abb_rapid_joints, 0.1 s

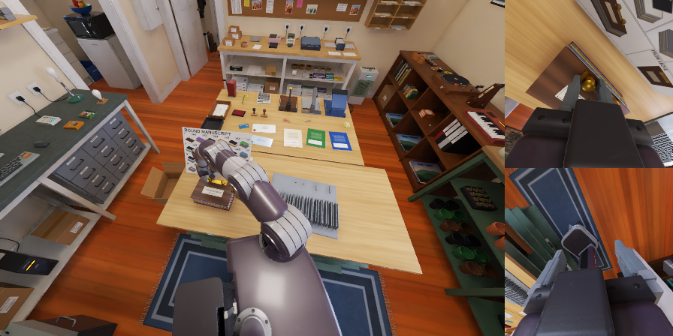R joints 50 6 28 116 0 28 -16, 253 -417 307, 1 -1 -100, -56 -83 0, 94. L joints 120 75 15 46 0 44 -16, -201 646 94, 0 0 -100, 97 23 0, 33. Torso joints 912. Base. Head 80 53. Camera -49 74 925, 10 59 -80, 99 -17 0
T_ROB_R: MoveAbsJ [49.8,6.3,28.3,116.3,0.3,28.4,-16.1], vmax, fine, tool0;
T_ROB_R: g_MoveTo 94.0;
T_ROB_L: MoveAbsJ [119.7,74.6,15.3,45.9,0.0,44.1,-16.4], vmax, fine, tool0;
T_ROB_L: g_MoveTo 32.8;
Set_torso [911.8];
Set_base [0.0,0.0,0.0];
Set_head [80.1,53.4];

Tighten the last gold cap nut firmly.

T_ROB_L: MoveAbsJ [119.6,74.8,15.2,45.7,0.1,44.2,12.1], vmax, fine, tool0;
